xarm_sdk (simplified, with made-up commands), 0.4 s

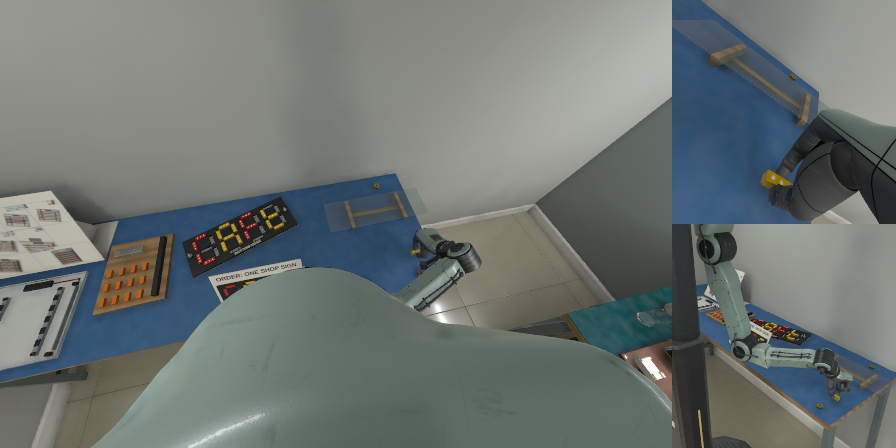R 365 -429 39, 2 0 -100, 99 -11 2, 2, tips 19 40 148, 21 69 150, 8 53 81, -13 50 72. Base. Camera 95 -18 863, 50 -14 -86, -26 -96 0
arm.set_servo_cartesian([365.5, -428.8, 39.3, 178.8, 0.0, 83.5])
arm.set_gripper_position(11)
arm.move_thumb(19.1, 40.5, 148.4)
arm.move_index(21.5, 69.3, 150.3)
arm.move_middle(8.3, 52.9, 80.9)
arm.move_ring(-13.2, 49.5, 71.8)
base.move(0.0, 0.0, 0.0)

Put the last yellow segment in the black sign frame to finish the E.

arm.set_servo_cartesian([387.3, -397.8, 100.7, 178.8, -0.1, 83.5])
arm.set_gripper_position(3)
arm.move_thumb(20.4, 46.7, 147.6)
arm.move_index(21.8, 63.3, 148.4)
arm.move_middle(8.3, 52.2, 81.5)
arm.move_ring(-13.1, 49.6, 71.7)
